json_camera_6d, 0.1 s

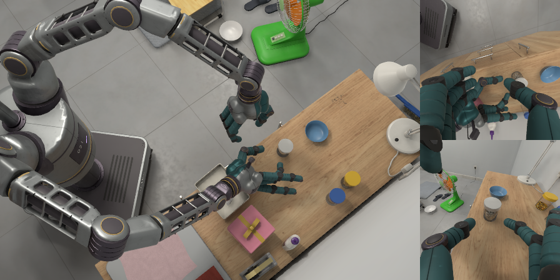R 251 79 1768, 69 -40 61, 69 63 -36, 78, tips 0 -55 232, 37 157 213, 0 51 234, -37 165 206. L 149 -56 1682, 4 45 89, 94 -32 12, 75, tips 0 53 232, 37 -50 235, 0 -50 235, -37 -50 235. Camera 1796, -2 -31 -95
{"right": {"position": [0.251, 0.079, 1.768], "rotation": [0.234, -0.667, -0.708, 0.689, 0.627, -0.363], "gripper": 0.078, "thumb": [0.000, -0.055, 0.232], "index": [0.037, 0.157, 0.213], "middle": [0.000, 0.051, 0.234], "ring": [-0.037, 0.165, 0.206]}, "left": {"position": [0.149, -0.056, 1.682], "rotation": [-0.342, -0.834, 0.433, 0.939, -0.324, 0.118], "gripper": 0.075, "thumb": [0.000, 0.053, 0.232], "index": [0.037, -0.050, 0.235], "middle": [0.000, -0.050, 0.235], "ring": [-0.037, -0.050, 0.235]}}

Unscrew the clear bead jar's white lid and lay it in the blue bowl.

{"right": {"position": [0.256, 0.078, 1.772], "rotation": [0.228, -0.665, -0.711, 0.685, 0.629, -0.368], "gripper": 0.078, "thumb": [0.000, -0.055, 0.232], "index": [0.037, 0.161, 0.209], "middle": [0.000, 0.051, 0.234], "ring": [-0.037, 0.164, 0.206]}, "left": {"position": [0.160, -0.035, 1.688], "rotation": [-0.276, -0.893, 0.357, 0.961, -0.265, 0.080], "gripper": 0.076, "thumb": [0.000, 0.054, 0.232], "index": [0.037, -0.051, 0.235], "middle": [0.000, -0.051, 0.235], "ring": [-0.037, -0.051, 0.235]}}
